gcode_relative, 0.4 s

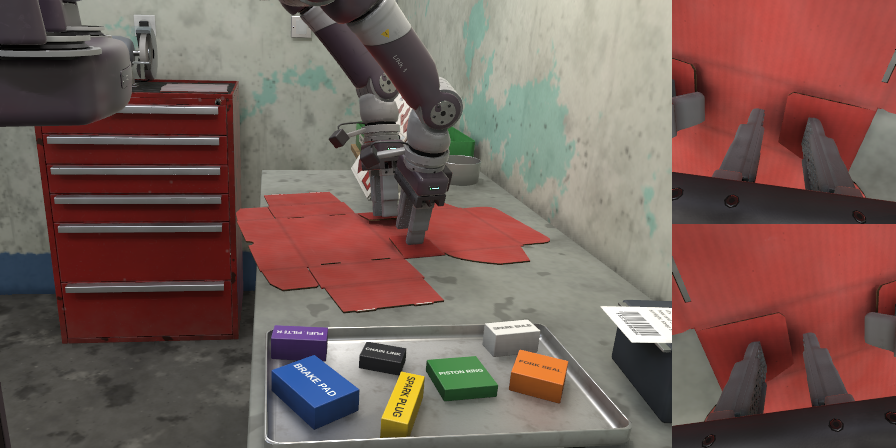R 579 -48 27, 0 27 -96, 1 96 27, 35. L 577 61 28, 1 -27 -96, 1 96 -27, 37. Base. Camera 163 -927 358, 29 90 -32, 95 -30 3

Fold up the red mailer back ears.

T1 G91 G1 X0.2 Y-1.6 Z5.8 A0.1 B0.0 C0.1 S31.1
T2 G91 G1 X0.1 Y2.4 Z5.6 A-0.3 B0.0 C-0.1 S32.2
